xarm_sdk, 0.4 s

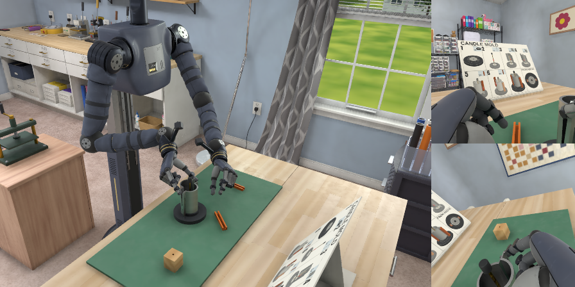R 496 -343 126, 84 -6 -54, -6 -100 2, 53, tips 17 2 125, 15 95 127, 6 45 63, -10 43 56, -22 42 51. L 570 -257 74, 13 -78 -62, -85 24 -48, 14, tips 15 -26 124, 15 -67 126, 6 -44 74, -10 -40 66, -21 -39 60. Base. Camera 1048 -1184 814, -41 78 -47, 88 48 3
right.set_servo_cartesian([496.4, -343.0, 126.0, 178.1, -57.6, -1.8])
right.set_gripper_position(467)
right.move_thumb(16.5, 2.1, 124.9)
right.move_index(15.1, 94.7, 126.5)
right.move_middle(6.1, 45.0, 62.8)
right.move_ring(-10.3, 43.3, 56.1)
right.move_little(-21.8, 41.8, 50.8)
left.set_servo_cartesian([570.1, -257.0, 73.7, -142.1, -38.7, -131.5])
left.set_gripper_position(124)
left.move_thumb(14.9, -26.3, 124.4)
left.move_index(15.4, -67.0, 125.5)
left.move_middle(6.2, -43.7, 74.5)
left.move_ring(-9.8, -40.1, 65.8)
left.move_little(-21.5, -38.9, 59.6)
base.move(0.0, 0.0, 0.0)

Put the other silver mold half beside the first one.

right.set_servo_cartesian([498.3, -344.2, 124.7, 178.1, -57.5, -1.8])
right.set_gripper_position(335)
right.move_thumb(16.8, 39.4, 120.7)
right.move_index(16.9, 60.6, 125.5)
right.move_middle(6.1, 45.0, 63.5)
right.move_ring(-10.7, 42.7, 55.8)
right.move_little(-21.4, 41.8, 50.7)
left.set_servo_cartesian([570.6, -257.0, 73.5, -142.2, -38.7, -131.5])
left.set_gripper_position(127)
left.move_thumb(14.8, -25.9, 124.6)
left.move_index(14.9, -67.1, 125.7)
left.move_middle(6.1, -43.6, 74.7)
left.move_ring(-9.9, -40.1, 65.9)
left.move_little(-21.0, -38.9, 58.7)
base.move(0.2, 0.0, 0.0)
